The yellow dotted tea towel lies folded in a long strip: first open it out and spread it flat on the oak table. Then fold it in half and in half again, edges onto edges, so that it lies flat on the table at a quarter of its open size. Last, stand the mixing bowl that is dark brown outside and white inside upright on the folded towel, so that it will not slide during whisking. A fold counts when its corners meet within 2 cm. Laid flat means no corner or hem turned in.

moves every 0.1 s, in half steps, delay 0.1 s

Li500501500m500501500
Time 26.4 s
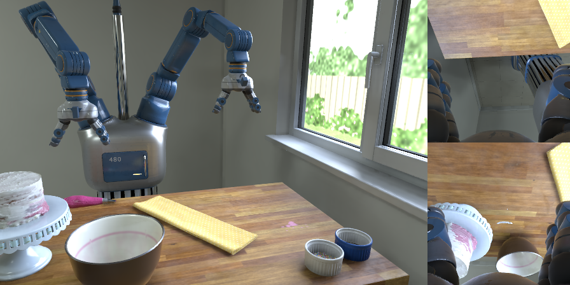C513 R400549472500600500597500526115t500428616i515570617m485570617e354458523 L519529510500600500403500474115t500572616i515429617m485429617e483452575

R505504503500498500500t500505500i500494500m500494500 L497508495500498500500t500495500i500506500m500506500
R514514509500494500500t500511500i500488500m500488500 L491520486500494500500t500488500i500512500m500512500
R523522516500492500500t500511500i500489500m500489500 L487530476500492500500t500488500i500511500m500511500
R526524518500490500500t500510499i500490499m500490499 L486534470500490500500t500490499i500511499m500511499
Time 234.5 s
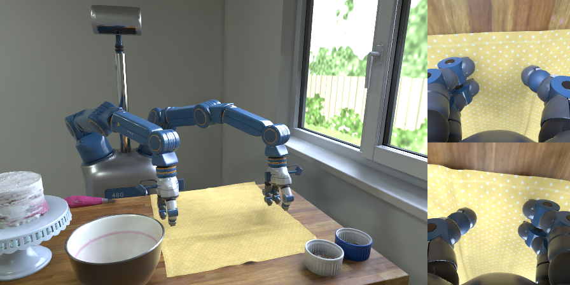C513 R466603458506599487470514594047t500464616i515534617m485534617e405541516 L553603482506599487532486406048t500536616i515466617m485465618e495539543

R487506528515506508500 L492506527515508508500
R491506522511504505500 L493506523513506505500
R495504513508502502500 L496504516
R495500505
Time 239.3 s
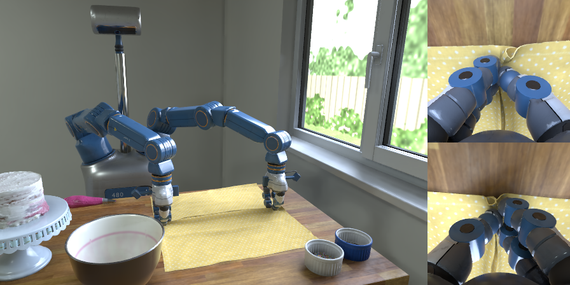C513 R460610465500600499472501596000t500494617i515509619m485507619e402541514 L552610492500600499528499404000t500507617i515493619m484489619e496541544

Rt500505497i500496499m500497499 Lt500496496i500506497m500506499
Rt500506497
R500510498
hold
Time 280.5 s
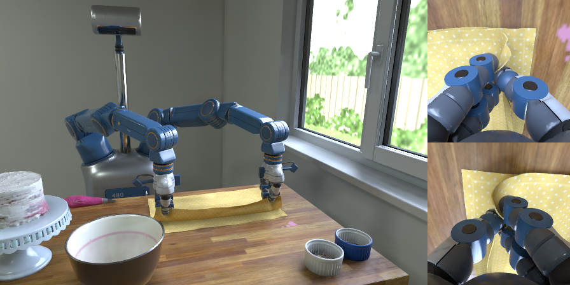C513 R462600465500600503474498597000t500495616i517509620m483510620e406541517 L548600488501600501525501403000t500505616i517491620m483493619e501540549

R493472521506500501500 L493472523508500502500
R491462529508500502500 L491460531507500504500e509468523
R490456533509500504500 L491456537509500504500
R491448539509500504500 L492448545509500504500
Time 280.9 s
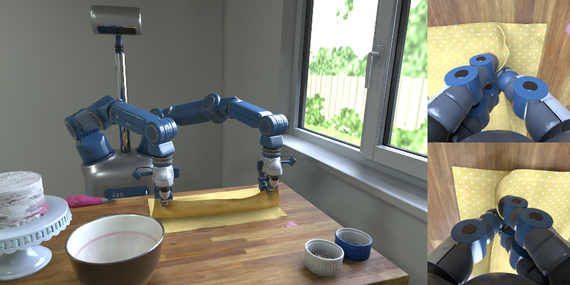C513 R461594469499600507474493596000t500495616i517509620m483510620e404535517 L546594493499600506525506403000t500505616i517491620m483493619e502535551

R490442545510500502500 L487442548509500504500
R484436550510500502500 L483436554509500504500
R483434554508500502500 L484434558510500502500
R485434556 L486434560
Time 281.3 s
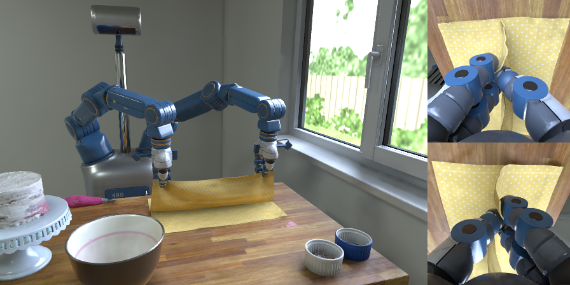C513 R458581479497599513475486596000t500495616i517509620m483510620e400524519 L544581503496599513525514404000t500505616i517491620m483493619e502524559

R485436556 L484436562
R485442556498500500500e472432532 L484442560496500499500
R486450552496500499500 L485450554494500501500
R487456546494500499500 L487456548494500501500
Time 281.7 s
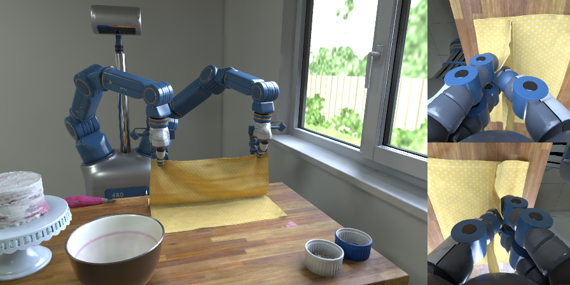C513 R455568491497599513475487596000t500495616i517509620m483510620e393508525 L540568516497599513525513404000t500505616i517491620m483493619e500508572

R489462539492500498500 L489462540492500498500
R490468533494500499500 L490468535494500499500
R494476527496500499500 L494476527496500499500
R499494506500500502500 L498494508500500500500e502498511
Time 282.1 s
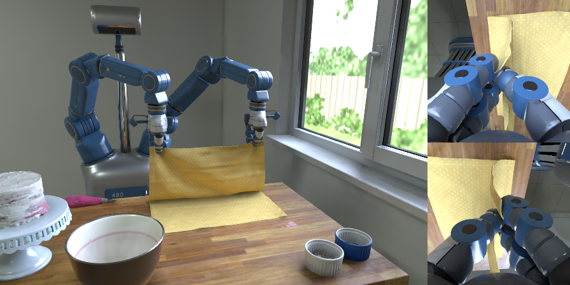C513 R453561499499600508475492596000t500495616i517509620m483510620e386498531 L538561525498600508525508404000t500505616i517491620m483493619e495498583

R504510484503500503500 L503510486504498501500
R506520473508500502500 L508520473508498502500
R507524469508500502500 L509524469508500502500
R508528467508500502500 L508528467508500502500
